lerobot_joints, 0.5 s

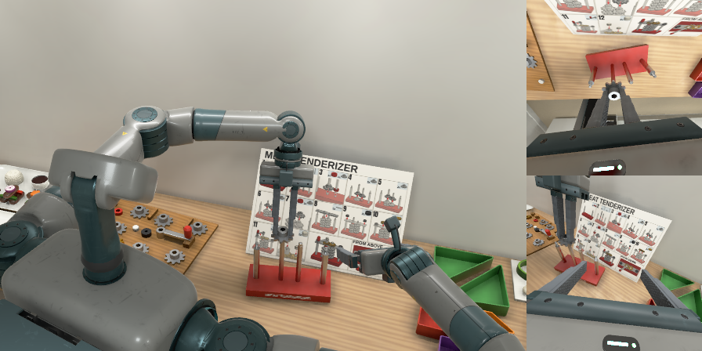R joints 99 77 -103 128 -112 31 -155, 608 -273 228, 65 53 -54, 63 -78 0, 128. L joints 97 9 -92 71 -64 92 -94, 606 -49 197, -31 -14 -94, 40 -92 0, 25. Torso joints 731. Base. Camera -460 -565 1169, 73 39 -57, 49 -87 2
{"right_j1.pos": 98.9, "right_j2.pos": 76.6, "right_j3.pos": -102.9, "right_j4.pos": 128.1, "right_j5.pos": -112.0, "right_j6.pos": 30.6, "right_j7.pos": -155.2, "right_grip.pos": 100, "left_j1.pos": 96.6, "left_j2.pos": 8.5, "left_j3.pos": -92.4, "left_j4.pos": 70.8, "left_j5.pos": -63.6, "left_j6.pos": 92.1, "left_j7.pos": -94.0, "left_grip.pos": 20, "t1.pos": 731.2, "forward.pos": 0.0, "left.pos": 0.0, "turn_left.pos": 0.0}

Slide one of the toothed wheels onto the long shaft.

{"right_j1.pos": 98.9, "right_j2.pos": 76.6, "right_j3.pos": -102.9, "right_j4.pos": 128.1, "right_j5.pos": -112.0, "right_j6.pos": 30.6, "right_j7.pos": -155.2, "right_grip.pos": 100, "left_j1.pos": 95.8, "left_j2.pos": 8.4, "left_j3.pos": -92.7, "left_j4.pos": 70.6, "left_j5.pos": -64.2, "left_j6.pos": 91.5, "left_j7.pos": -94.3, "left_grip.pos": 0, "t1.pos": 731.2, "forward.pos": -0.2, "left.pos": 0.2, "turn_left.pos": 0.0}
